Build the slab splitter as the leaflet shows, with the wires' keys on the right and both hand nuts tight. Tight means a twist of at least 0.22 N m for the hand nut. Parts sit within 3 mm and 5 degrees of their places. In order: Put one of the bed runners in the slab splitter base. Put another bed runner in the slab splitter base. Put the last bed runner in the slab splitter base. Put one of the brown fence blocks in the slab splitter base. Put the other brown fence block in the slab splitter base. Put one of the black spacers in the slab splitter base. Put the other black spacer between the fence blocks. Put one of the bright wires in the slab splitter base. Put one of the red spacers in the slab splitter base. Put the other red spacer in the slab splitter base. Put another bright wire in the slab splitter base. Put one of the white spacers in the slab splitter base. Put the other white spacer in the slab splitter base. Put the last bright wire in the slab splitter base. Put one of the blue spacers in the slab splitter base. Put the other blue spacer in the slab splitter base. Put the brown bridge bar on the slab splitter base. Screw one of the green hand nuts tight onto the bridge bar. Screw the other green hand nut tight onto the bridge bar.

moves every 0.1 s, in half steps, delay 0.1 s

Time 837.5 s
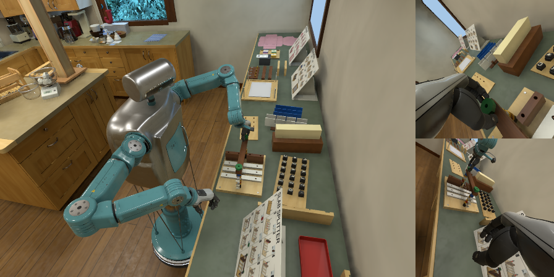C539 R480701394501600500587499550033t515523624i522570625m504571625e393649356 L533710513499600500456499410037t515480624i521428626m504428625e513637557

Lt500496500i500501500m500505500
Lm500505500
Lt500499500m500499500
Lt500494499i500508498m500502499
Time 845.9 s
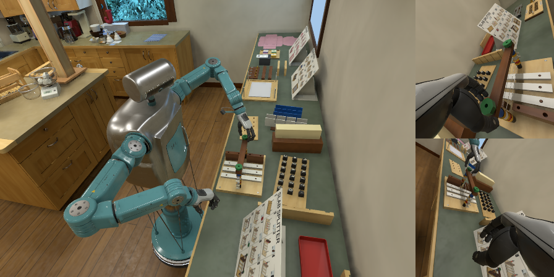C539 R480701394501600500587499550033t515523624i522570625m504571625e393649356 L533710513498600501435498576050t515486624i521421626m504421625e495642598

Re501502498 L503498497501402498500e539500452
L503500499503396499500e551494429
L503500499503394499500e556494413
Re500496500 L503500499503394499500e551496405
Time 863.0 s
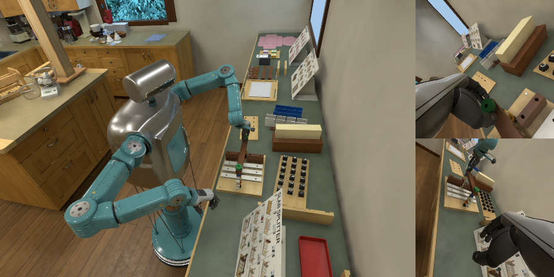C539 R480701394501600500587499550033t515523624i522570625m504571625e393651356 L533710513500600501460501408032t515477624i521430626m504429626e513637555

Lt500499500m500499500
Lt500495499i500505499m500503499
Lt501488497i500511498m500507498
Lt501482495i499515497m500509498
L500498500t501486496i499512497m500507498
Lt501488497i499509498m500505499
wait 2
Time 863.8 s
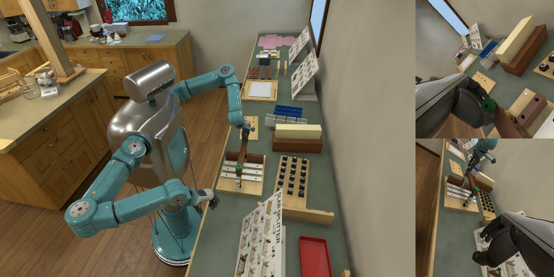C539 R480701394501600500587499550033t515523624i522570625m504571625e393651356 L534710513500600501460501408028t515475624i521431625m504431626e513637555

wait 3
L501498498
hold
hold
L501498498500532500500t501488497
L501498498500566500500t501487497i500510498m501505498
L501498498497580501500t501485496i500511497m501506498
L501498498497580501500t501483495i500512497e484484556
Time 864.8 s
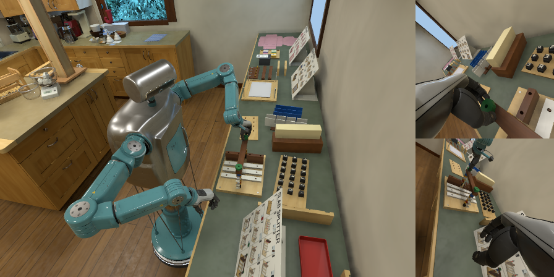C539 R480701394501600500586499550033t515523624i522570625m504571625e393651356 L534710513500600501434501425028t515475624i521432625m504432625e513636559

L500500500500580500500t502482495i500513497m500507498e480484559
L500500500500580500500i499512497e477492566
L500500500500580500500t502483495i499510497m500505498e472500573
L498500499500574500500t502487497i499508498m501504499e471504570
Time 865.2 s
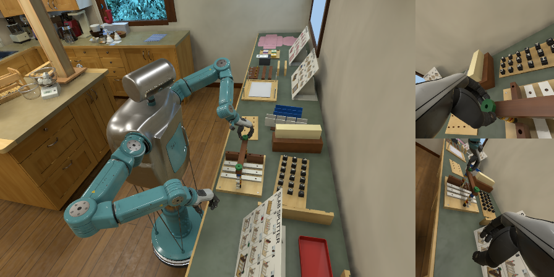C539 R480701394501600500587499550033t515523624i522570625m504571625e393650356 L533710513500600501403500474027t515475624i521433625m504433625e509634572

L498498499500546500500t501486497e480504546
L500498500499518502500t501487497
Lt500487497
Lt500485496i500510498m500505498
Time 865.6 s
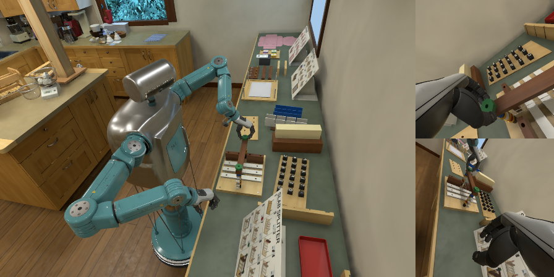C539 R480701394501600500587499550033t515523624i522570625m504571625e393650356 L533710513500600501400500503028t516475624i521432625m504432626e505634581

L500500500t501482495i500511497
Lt501481495i500512497m500506498
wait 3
L500500500500532500500
L498500499500566500500e469524560
L497500501498580499500t500484495i499510497m501504498
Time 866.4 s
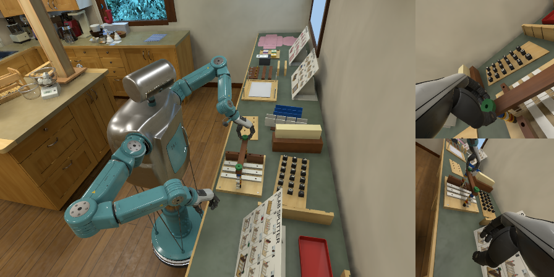C539 R480701394501600500587499550033t515523624i522570625m504571625e393650356 L533710513500600501401500511027t515475624i521432625m504433625e503635584

L500500500499580502500t500487497i499508498m501503499e464526556
Re500492500 L499500502500580500500i499509498e470520543
L497502501500580500500t500484496i500510497m500505498e479510528
L499502502500576500500t500486497i500509498m500504499
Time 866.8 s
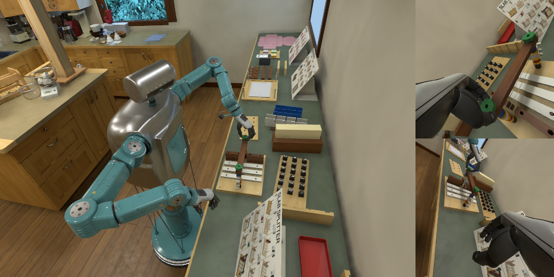C539 R480701394501600500587499550033t515523624i522570625m504571625e393650356 L533710513500600501423499564028t516475624i521432625m504432625e496640596

L500502500500570500500t499488497e498510504
L500500500498552499500t499487497e501522503
L500500500498526499500
Lt497484495i500511497
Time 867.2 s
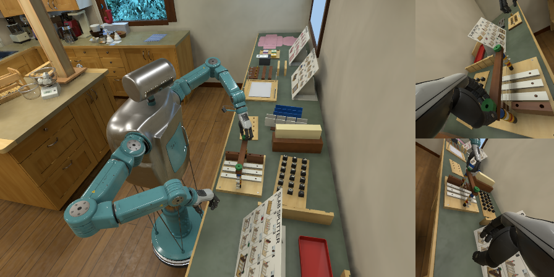C539 R480701394500600500587500550033t515523624i522570625m504571625e393650356 L533710513500600500461500592028t517475624i521432625m504433625e495642598

Lt496482495i500512497m501505498
Li499513496
hold
hold
L499502502
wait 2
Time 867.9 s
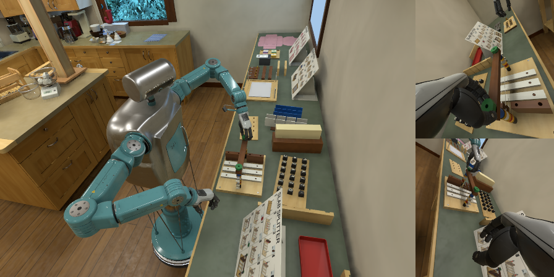C539 R480701394501600500587499550033t515523624i522570625m504571625e393650356 L533710513501600500464501593027t517474624i520432625m504432625e495643598

hold
Lt496482495
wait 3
L500502500502530501500t495482494e507520494
L500504500502560501500
L501502503500576500500
L504500502500580500500
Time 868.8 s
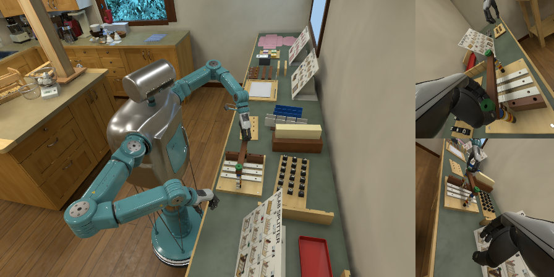C539 R480701394501600500586499550033t515523624i522570625m504571625e393651356 L533710513500600501483499599026t517473624i520433625m504432625e496646597

L504500500500582500500t494484495i500512497
L504500500497582501500
L505500498497584501500e541508437
L505500498500582500500e539502432
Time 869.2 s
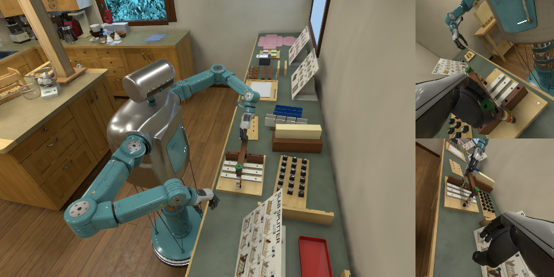C539 R480701394501600500587499550033t515523624i522570625m504571625e393650356 L533710514500600500540500592025t518472623i521433625m504432625e503650589

L506498496500556500500e526500450
L504500495500524500500t490485495i500511497m501507498
hold
hold
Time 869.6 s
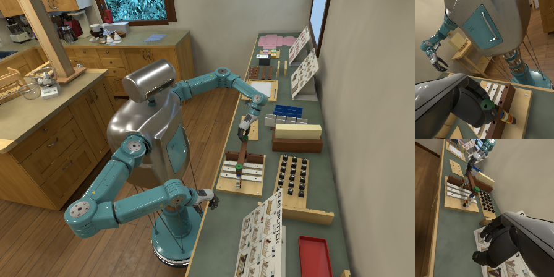C539 R480701394501600500586499550033t515523624i522570625m504571625e393651356 L533710514499600500572501570024t520472623i521433625m504432625e508651580

hold
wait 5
Lt487479493i500515496m501508497
Lt487478492i500516495m501509497
hold
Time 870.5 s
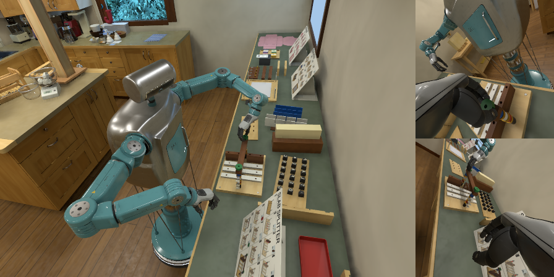C539 R480701394501600500587499550033t515523624i522570625m504571625e393651356 L533710514499600500572500570024t520472624i521434625m504432625e508651580

Li499515495
hold
hold
L504500495498508499500
L504500495498514499500
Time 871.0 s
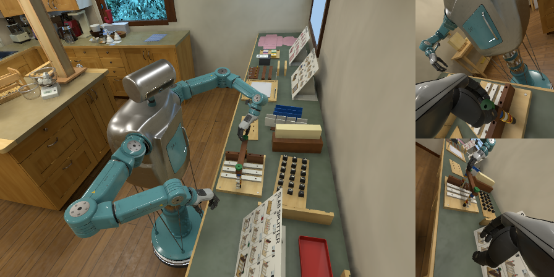C539 R480701394501600500587499550033t515523624i522570625m504571625e393651356 L533710514499600500572500569024t519472624i521434625m504432625e508651580

L504500495498516499500
L504500495499516497500
L504500495501514498500
L504500495500514500500
